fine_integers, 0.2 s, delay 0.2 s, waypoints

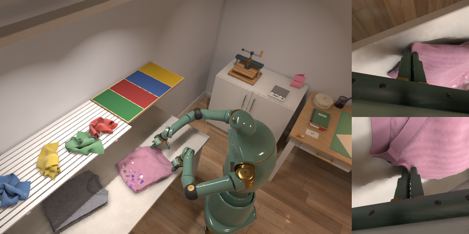R 696 -119 799, 55 7 -83, 47 80 37, 4. L 516 59 797, 40 7 -92, 78 51 37, 2. Base. Camera 518 1047 2302, 2 -71 -70, -99 -10 8
69638,-11933,79937,7845,24676,3281,377,51593,5941,79742,13693,24387,3681,234,0,0,0

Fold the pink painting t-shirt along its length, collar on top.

69630,-12027,80061,7769,24693,3274,103,51580,5754,79840,13706,24367,3678,19,-31,-37,-1
